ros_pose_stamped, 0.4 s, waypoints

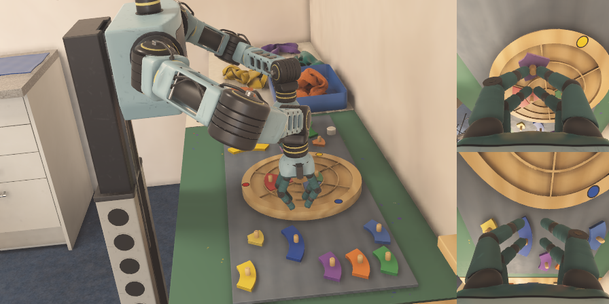R 367 -204 94, 0 1 -100, 100 1 0, 23, tips 19 -20 131, 19 20 131, -19 19 131, -19 -19 131. L 382 97 106, -5 -6 -100, 98 -20 -3, 8, tips 19 12 131, 19 -12 131, -19 -9 129, -19 9 129. Base. Camera 218 -1324 812, -1 89 -45, 99 -4 -10
right_pose: {position: {x: 0.3674, y: -0.2043, z: 0.0940}, orientation: {x: -0.704, y: -0.710, z: -0.006, w: 0.003}}
right_gripper: {position: 0.0230}
right_thumb: {thumb_x: 0.0186, thumb_y: -0.0196, thumb_z: 0.1308}
right_index: {index_x: 0.0186, index_y: 0.0196, index_z: 0.1313}
right_middle: {middle_x: -0.0186, middle_y: 0.0192, middle_z: 0.1309}
right_ring: {ring_x: -0.0186, ring_y: -0.0195, ring_z: 0.1310}
left_pose: {position: {x: 0.3821, y: 0.0974, z: 0.1056}, orientation: {x: 0.773, y: 0.633, z: -0.038, w: 0.010}}
left_gripper: {position: 0.0082}
left_thumb: {thumb_x: 0.0186, thumb_y: 0.0120, thumb_z: 0.1309}
left_index: {index_x: 0.0186, index_y: -0.0124, index_z: 0.1307}
left_middle: {middle_x: -0.0186, middle_y: -0.0086, middle_z: 0.1293}
left_ring: {ring_x: -0.0186, ring_y: 0.0087, ring_z: 0.1291}
base: {forward: 0.0000, left: 0.0000, turn_left: 0.000}

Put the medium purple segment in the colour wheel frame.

right_pose: {position: {x: 0.3930, y: -0.3349, z: 0.0916}, orientation: {x: -0.824, y: -0.567, z: 0.000, w: 0.000}}
right_gripper: {position: 0.0231}
right_thumb: {thumb_x: 0.0186, thumb_y: -0.0197, thumb_z: 0.1308}
right_index: {index_x: 0.0186, index_y: 0.0197, index_z: 0.1312}
right_middle: {middle_x: -0.0186, middle_y: 0.0196, middle_z: 0.1316}
right_ring: {ring_x: -0.0186, ring_y: -0.0197, ring_z: 0.1315}
left_pose: {position: {x: 0.3665, y: -0.0041, z: 0.1063}, orientation: {x: 0.949, y: 0.309, z: -0.055, w: 0.041}}
left_gripper: {position: 0.0000}
left_thumb: {thumb_x: 0.0186, thumb_y: 0.0061, thumb_z: 0.1288}
left_index: {index_x: 0.0186, index_y: -0.0045, index_z: 0.1277}
left_middle: {middle_x: -0.0186, middle_y: -0.0057, middle_z: 0.1284}
left_ring: {ring_x: -0.0186, ring_y: 0.0047, ring_z: 0.1281}
base: {forward: 0.0003, left: 0.0003, turn_left: 0.000}
